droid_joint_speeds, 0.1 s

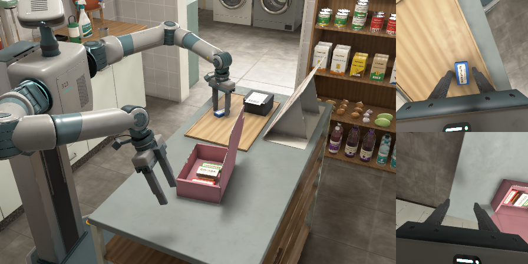R joints 121 54 -119 114 -93 68 -122, 629 -312 181, 35 0 -94, -2 100 0, 75. L joints 90 67 -99 96 -91 81 -88, 575 491 30, 0 0 -100, -89 46 0, 64. Torso joints 714. Base. Camera 1033 -1204 992, -28 81 -52, 95 31 -1

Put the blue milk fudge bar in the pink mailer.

[0.00, 0.00, 0.00, 0.00, 0.00, 0.00, 0.00, 0.41, -0.01, -0.01, 0.00, -0.03, 0.00, -0.01, -0.01, 0.50, 0.000, 0.000, 0.000, 0.00]
